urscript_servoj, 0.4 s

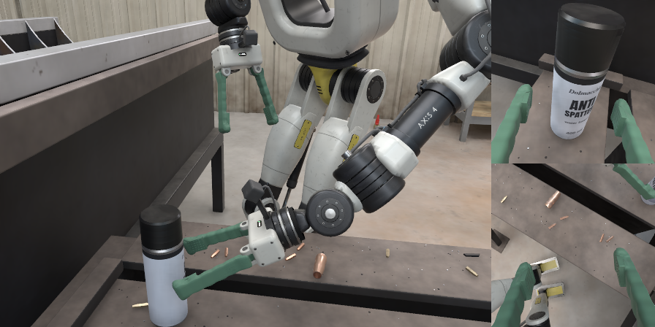R joints 87 -5 -104 102 -60 -30 -77, 299 144 275, 3 35 -93, 100 -8 0, 104. L joints 21 35 -35 67 -8 19 26, 541 307 107, 76 -51 -40, -56 -83 0, 104. Torso joints 538. Camera 786 819 520, -54 -75 -38, -82 58 0
servoj([1.5191, -0.0856, -1.8210, 1.7826, -1.0527, -0.5162, -1.3467]) # right
rq_move(41) # right
servoj([0.3673, 0.6057, -0.6156, 1.1656, -0.1322, 0.3330, 0.4613]) # left
rq_move(41) # left
set_torso([0.538])

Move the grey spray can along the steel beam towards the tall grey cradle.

servoj([1.5193, -0.0846, -1.8208, 1.7824, -1.0521, -0.5154, -1.3479]) # right
servoj([0.4780, 0.5162, -0.6535, 1.0074, -0.1544, 0.3522, 0.4312]) # left
